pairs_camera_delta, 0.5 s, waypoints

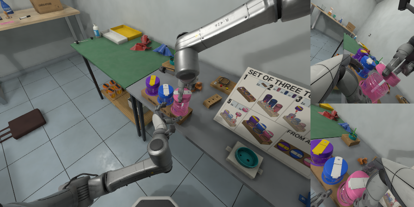R 133 -45 636, -3 71 71, 51 -60 62, 75, tips 11 5 134, 26 97 135, 7 97 136, -11 47 60. L 82 36 651, 68 -31 66, 70 54 -47, 85, tips 10 0 134, 26 -102 136, 7 -101 136, -11 -43 71. Base. Camera 607, 0 -66 -75

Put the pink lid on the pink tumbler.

R: position x=+3 y=+12 z=+17 rotation rx=-5.6 ry=-2.3 rz=+2.0 grip=-14 thumb thumb_x=+1 thumb_y=+25 thumb_z=-2 index index_x=-1 index_y=-13 index_z=+0 middle middle_x=+0 middle_y=-13 middle_z=-1 ring ring_x=+0 ring_y=-1 ring_z=+0 | L: position x=+17 y=-8 z=+15 grip=-1 thumb thumb_x=+0 thumb_y=+0 thumb_z=+0 index index_x=+0 index_y=+0 index_z=+0 middle middle_x=+0 middle_y=-1 middle_z=+0 ring ring_x=+0 ring_y=+0 ring_z=+0 | base forward=+0 left=-1 turn_left=+0.0
